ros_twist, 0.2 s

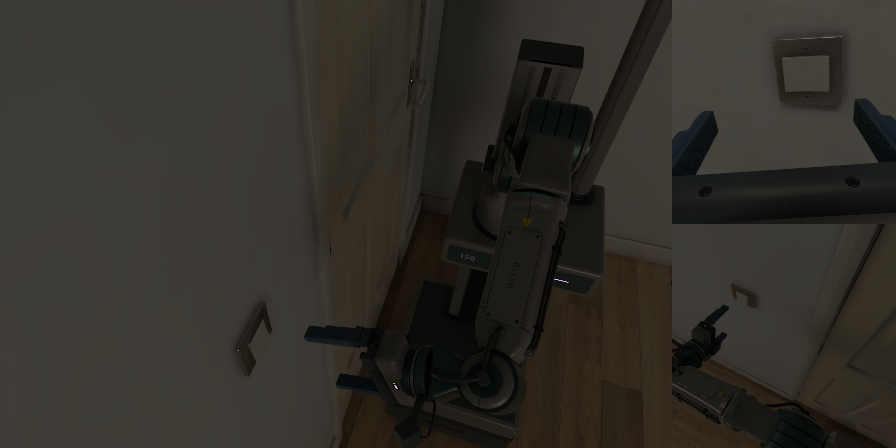R 649 -221 1206, -1 -94 -35, -1 -35 94, 110. Camera 951 -81 1859, -62 -25 -74, -34 94 -3

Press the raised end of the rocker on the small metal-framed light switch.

finished: true
